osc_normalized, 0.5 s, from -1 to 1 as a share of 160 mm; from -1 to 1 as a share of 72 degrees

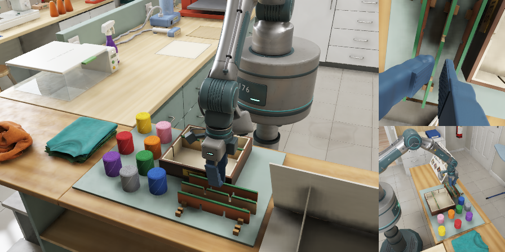R 631 238 93, 0 0 -100, -94 -34 0, 12. Base. Camera 1172 685 703, -59 -60 -53, -70 72 -4

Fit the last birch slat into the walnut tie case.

[0.019, 0.011, -0.324, 0.000, 0.000, 0.000, 0.73, 0.000, 0.000, 0.000]
